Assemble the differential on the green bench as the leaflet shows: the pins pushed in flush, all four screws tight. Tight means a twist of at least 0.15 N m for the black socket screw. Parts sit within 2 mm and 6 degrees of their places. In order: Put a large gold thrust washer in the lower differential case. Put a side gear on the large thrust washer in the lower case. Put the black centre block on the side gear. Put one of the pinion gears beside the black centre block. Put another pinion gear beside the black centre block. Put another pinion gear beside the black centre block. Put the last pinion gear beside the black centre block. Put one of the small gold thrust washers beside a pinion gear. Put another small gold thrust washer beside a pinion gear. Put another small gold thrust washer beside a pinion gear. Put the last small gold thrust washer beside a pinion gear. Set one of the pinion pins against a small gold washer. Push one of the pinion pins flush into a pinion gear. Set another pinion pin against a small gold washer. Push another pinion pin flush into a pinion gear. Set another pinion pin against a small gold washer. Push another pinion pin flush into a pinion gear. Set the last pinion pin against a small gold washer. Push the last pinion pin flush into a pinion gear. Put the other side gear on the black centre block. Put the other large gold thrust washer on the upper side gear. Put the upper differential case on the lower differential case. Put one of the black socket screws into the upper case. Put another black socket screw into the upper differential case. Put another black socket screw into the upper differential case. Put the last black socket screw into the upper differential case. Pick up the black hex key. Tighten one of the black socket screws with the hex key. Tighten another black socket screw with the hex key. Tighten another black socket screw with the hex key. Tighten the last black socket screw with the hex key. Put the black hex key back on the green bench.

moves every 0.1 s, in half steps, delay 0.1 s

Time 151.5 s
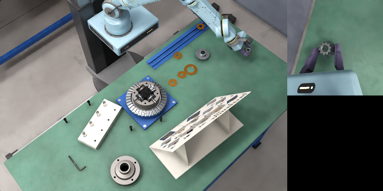C560 R613844501567567469458501409044e518762545

R473486490504502506500
R471488490503504508500
R463488485505504510500e502490534
R453484485507504513500
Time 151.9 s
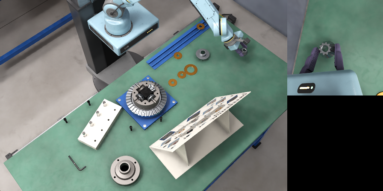C560 R607841499562572471456501410044e520759555

R441484478509504517500
R441486480509504519500
R445486482509506517500
R445486480509506517500
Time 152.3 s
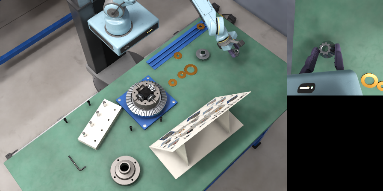C560 R594837494552581473453502412044e518756560

R445488480509504517500
R443488480509504517500
R441486480509506517500
R443482482509506517500
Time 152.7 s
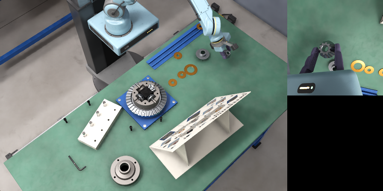C560 R581834490540589478449501414044e516754560

R443480482509504517500
R443480480509504517500
R441480480509506517500
R439482480511506517500
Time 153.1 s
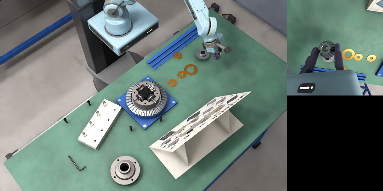C560 R570830487530594482446501416044e514752559

R439484480511504515500
R439490478509504515500
R440492476509504515500
R444494474511504513500
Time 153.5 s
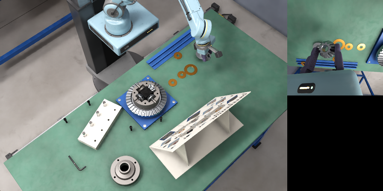C560 R555827482517598489443501418044e510750555

R446494474511504513500
R448496476511504513500
R446496474509504513500
R444494474509506511500
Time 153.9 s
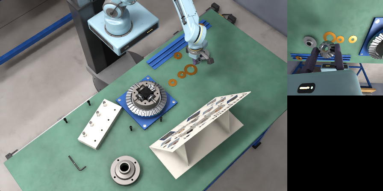C560 R542826476507600496440501420044e508750549

R445494478511506511500
R443494478511506513500
R444494476511504513500
R443494478511504513500
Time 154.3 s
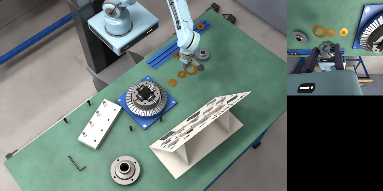C560 R530825471498600505437503423044e506751543

R444496476509504513500
R444498474509504513500
R444498474511506511500
R442496474511506511500
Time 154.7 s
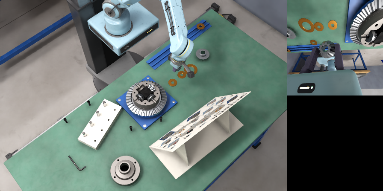C560 R519824466491599511434502425044e505752538

R440492476511504513500
R437490478509504513500
R439490478509506513500
R441490478511506513500
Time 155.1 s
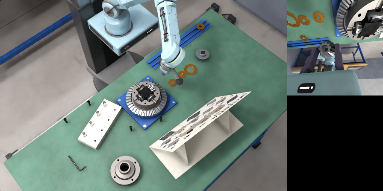C560 R505823461482596520431502427044e502754530

R444492476511504511500
R441494478511504511500
R441494480509504513500
R445494478509504513500
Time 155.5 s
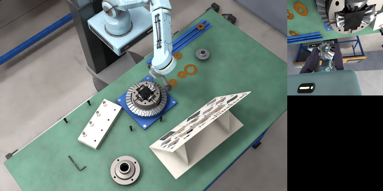C560 R491821456474592529428502430044e498758521

R445492478511506513500
R444492476511506513500
R447500478511504513500
R457516481511502511500
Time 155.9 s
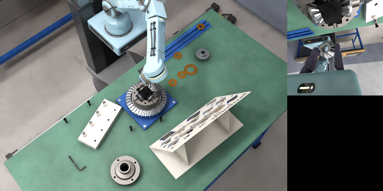C560 R479820451467586538426500433044e494763512

R473532486509502511500
R488538493507502509500
R500534500506500504500
R500528502504500504500
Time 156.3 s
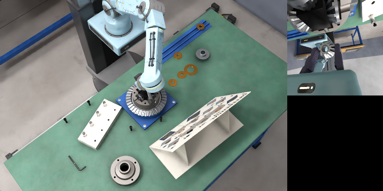C560 R475827449462582543425500434044e495769507

R500522502504500504500
R500516500
R498510500502500500500
hold
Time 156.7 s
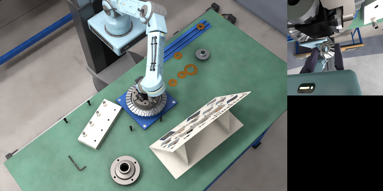C560 R475831449460580545425500434044e496771506

R500500500
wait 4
R500502498
hold
R502504500
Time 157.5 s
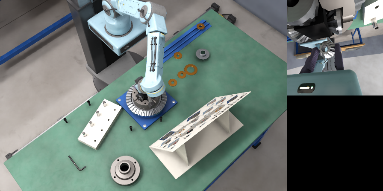C560 R475832449460580545425500434044e496772505

R502504500
R502506500
hold
R500504500
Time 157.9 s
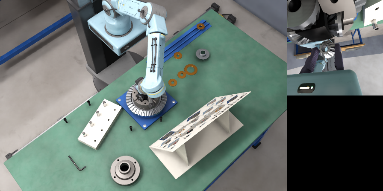C560 R475833449460580545425500434044e496772505

R500506500
R500506500
R500504500
R500504500
